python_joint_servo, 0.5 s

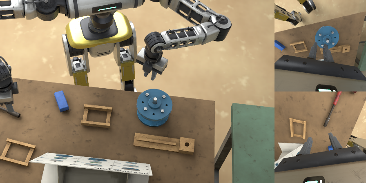R joints 68 101 -76 121 -91 81 -64, 290 -436 969, 0 0 -100, -100 9 0, 56. L joints 85 39 -76 123 92 -101 -143, 343 116 1033, 0 0 -100, 73 68 0, 21. Torso joints 452. Base. Camera 1249 -288 2466, -50 20 -84, 28 96 6
right.servo_j([1.184, 1.761, -1.334, 2.116, -1.585, 1.414, -1.115])
right.gripper.move(0.056)
left.servo_j([1.475, 0.682, -1.332, 2.150, 1.609, -1.761, -2.501])
left.gripper.move(0.021)
torso.move(0.452)
base.move(0.000, 0.000, 0.000)

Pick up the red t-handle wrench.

right.servo_j([1.138, 1.952, -1.579, 2.077, -1.630, 1.134, -1.004])
right.gripper.move(0.053)
